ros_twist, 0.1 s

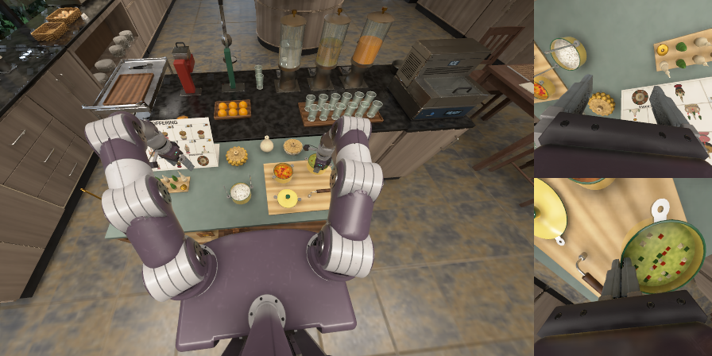R 514 -326 132, 1 0 -100, 91 -42 0, 6. L 524 340 255, 0 -18 -98, 46 87 -16, 94. Base. Camera 13 -7 940, 51 -5 -86, -10 -100 0

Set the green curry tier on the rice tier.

right_twist: {linear: {x: -0.011, y: 0.051, z: 0.093}, angular: {x: 0.00, y: -0.01, z: 0.17}}
right_gripper: {position: 0.000}
left_twist: {linear: {x: 0.000, y: 0.000, z: 0.000}, angular: {x: 0.00, y: 0.00, z: 0.00}}
left_gripper: {position: 0.094}
cmd_vel: {linear: {x: 0.000, y: 0.000}, angular: {z: 0.00}}
